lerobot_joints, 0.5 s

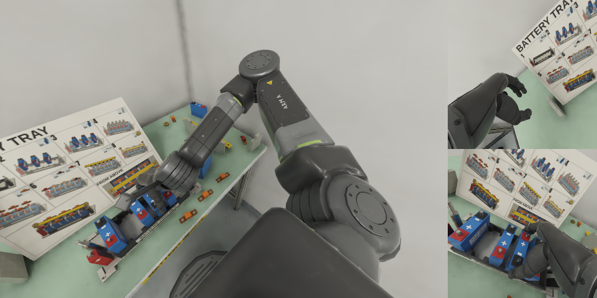R joints 106 33 -118 136 40 -65 117, 368 -34 74, -3 24 -97, 99 12 0, 93, tips 15 -4 124, 24 103 124, 6 103 125, -10 43 56, -22 42 51. L joints 75 74 -51 118 71 -83 40, 455 341 216, 0 0 -100, -100 0 0, 36, tips 15 -21 124, 24 -72 125, 6 -72 126, -10 -40 66, -21 -39 59. Torso joints 264. Base. Head -42 45. Camera 83 -53 533, 48 -47 -74, -67 -74 4
{"right_j1.pos": 106.5, "right_j2.pos": 33.2, "right_j3.pos": -117.7, "right_j4.pos": 135.7, "right_j5.pos": 40.0, "right_j6.pos": -64.6, "right_j7.pos": 116.8, "right_grip.pos": 97, "right_thumb_x.pos": 15.4, "right_thumb_y.pos": -4.5, "right_thumb_z.pos": 124.0, "right_index_x.pos": 23.9, "right_index_y.pos": 103.5, "right_index_z.pos": 123.7, "right_middle_x.pos": 6.4, "right_middle_y.pos": 103.2, "right_middle_z.pos": 124.8, "right_ring_x.pos": -9.8, "right_ring_y.pos": 43.1, "right_ring_z.pos": 56.1, "right_little_x.pos": -21.8, "right_little_y.pos": 41.6, "right_little_z.pos": 50.9, "left_j1.pos": 75.0, "left_j2.pos": 74.0, "left_j3.pos": -50.6, "left_j4.pos": 118.1, "left_j5.pos": 71.1, "left_j6.pos": -83.3, "left_j7.pos": 40.0, "left_grip.pos": 37, "left_thumb_x.pos": 14.8, "left_thumb_y.pos": -21.1, "left_thumb_z.pos": 124.2, "left_index_x.pos": 23.8, "left_index_y.pos": -72.3, "left_index_z.pos": 125.1, "left_middle_x.pos": 6.0, "left_middle_y.pos": -71.9, "left_middle_z.pos": 125.7, "left_ring_x.pos": -9.7, "left_ring_y.pos": -39.9, "left_ring_z.pos": 65.9, "left_little_x.pos": -21.2, "left_little_y.pos": -38.8, "left_little_z.pos": 59.2, "t1.pos": 264.4, "forward.pos": 0.0, "left.pos": 0.0, "turn_left.pos": 0.0, "pan.pos": -41.9, "tilt.pos": 45.1}

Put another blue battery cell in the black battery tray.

{"right_j1.pos": 109.1, "right_j2.pos": 33.8, "right_j3.pos": -115.9, "right_j4.pos": 136.3, "right_j5.pos": 44.7, "right_j6.pos": -64.5, "right_j7.pos": 115.2, "right_grip.pos": 100, "right_thumb_x.pos": 15.1, "right_thumb_y.pos": -13.0, "right_thumb_z.pos": 122.8, "right_index_x.pos": 23.5, "right_index_y.pos": 107.3, "right_index_z.pos": 124.0, "right_middle_x.pos": 6.4, "right_middle_y.pos": 106.4, "right_middle_z.pos": 125.0, "right_ring_x.pos": -9.8, "right_ring_y.pos": 43.1, "right_ring_z.pos": 59.1, "right_little_x.pos": -21.1, "right_little_y.pos": 40.8, "right_little_z.pos": 51.6, "left_j1.pos": 75.0, "left_j2.pos": 74.0, "left_j3.pos": -50.6, "left_j4.pos": 118.1, "left_j5.pos": 71.2, "left_j6.pos": -83.3, "left_j7.pos": 40.0, "left_grip.pos": 37, "left_thumb_x.pos": 14.9, "left_thumb_y.pos": -21.5, "left_thumb_z.pos": 124.3, "left_index_x.pos": 23.9, "left_index_y.pos": -71.8, "left_index_z.pos": 125.9, "left_middle_x.pos": 6.0, "left_middle_y.pos": -72.0, "left_middle_z.pos": 125.7, "left_ring_x.pos": -9.8, "left_ring_y.pos": -39.9, "left_ring_z.pos": 65.5, "left_little_x.pos": -20.6, "left_little_y.pos": -38.9, "left_little_z.pos": 58.9, "t1.pos": 264.3, "forward.pos": 0.1, "left.pos": 0.1, "turn_left.pos": 0.0, "pan.pos": -41.8, "tilt.pos": 45.1}
